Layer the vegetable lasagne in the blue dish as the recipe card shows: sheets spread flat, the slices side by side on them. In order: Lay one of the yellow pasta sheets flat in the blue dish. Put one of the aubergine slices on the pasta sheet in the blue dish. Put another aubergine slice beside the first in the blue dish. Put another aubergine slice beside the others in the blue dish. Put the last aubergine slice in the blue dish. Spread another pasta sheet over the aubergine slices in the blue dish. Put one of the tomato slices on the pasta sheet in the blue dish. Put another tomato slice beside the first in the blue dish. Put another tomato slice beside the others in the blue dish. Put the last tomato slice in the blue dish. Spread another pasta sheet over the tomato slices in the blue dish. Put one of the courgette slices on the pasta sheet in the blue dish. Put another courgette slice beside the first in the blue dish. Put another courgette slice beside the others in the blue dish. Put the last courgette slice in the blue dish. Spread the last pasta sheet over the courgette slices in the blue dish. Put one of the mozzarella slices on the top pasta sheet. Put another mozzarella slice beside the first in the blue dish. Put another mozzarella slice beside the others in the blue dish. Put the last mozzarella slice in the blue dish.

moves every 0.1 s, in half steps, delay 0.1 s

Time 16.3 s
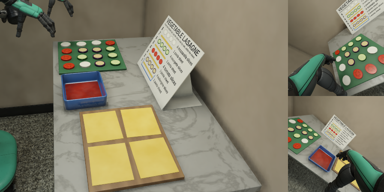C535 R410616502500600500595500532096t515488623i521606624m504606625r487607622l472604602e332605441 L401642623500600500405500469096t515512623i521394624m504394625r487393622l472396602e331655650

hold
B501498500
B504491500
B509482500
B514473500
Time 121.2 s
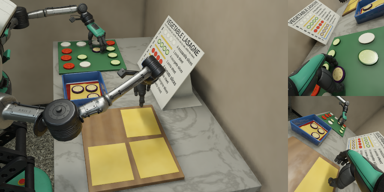C535 R509668481500600500478500598056t515511624i521582625m504582625r487583622l472584609e454639408 L448687623500600499414501552063t515492625i524414626m506414625r490460566l479461559e354642604

L500504500
L499504498
L500498500
L500498500
hold
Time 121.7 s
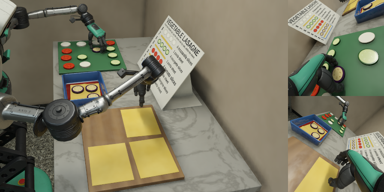C535 R509668481500600500478500598056t515511624i521582625m504582625r487583622l472584609e454639408 L448688624500600499414500552063t515492625i524414626m506414625r490460566l479461559e354642604

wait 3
Lt500499500i500501500m500502500
Lt500496500i500504500m500505500
Lm500505500
L499500498t500496500i500504500m500505500
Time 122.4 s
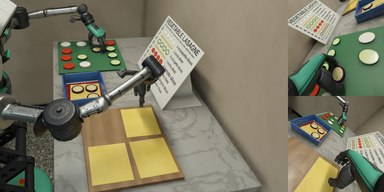C535 R509668481500600500478500598056t515511624i521582625m504582625r487583622l472584609e454639408 L448688624500600499414501552058t515490625i524416626m506417625r490460566l479461559e354642604

Lt500496500i500505500m500505500
Lt500496500i500505500m500505500
Lt500496500i500505500m500505500
Lt500501500i500506500m500499500
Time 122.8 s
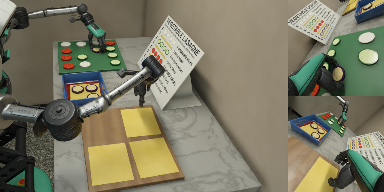C535 R509668481500600500478500598056t515511624i521582625m504582625r487583622l472584609e454639408 L448688623500600499414501552050t515488625i524422626m506422625r490460566l479461559e354642604

Li500506500m500499500
Lt500496499i500501499m500502499
Lt501489499i499502499m500505499r500499498l500500498
Lt501488499m500505499r500500497
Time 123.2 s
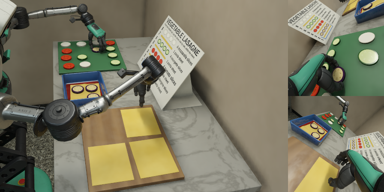C535 R509668481500600500478500598056t515511624i521582625m504582625r487583622l472584609e454639408 L448688623500600499414501552049t515487624i524424625m506423625r490460566l479461559e354642604

Li499504499m500505499r500500497l501500497
Li500505499r500500497
L500496500r500500497l500500498
L501486502i500504500r500500497l500500498
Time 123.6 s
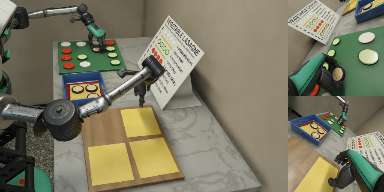C535 R509668481500600500478500598056t515511624i521582625m504582625r487583622l472584609e454639408 L448688623500600499414501552047t515486624i524424625m506424625r490460562l480461556e354642604

L500468500
L499450498r500500497l500499498
L498434491
L494422478
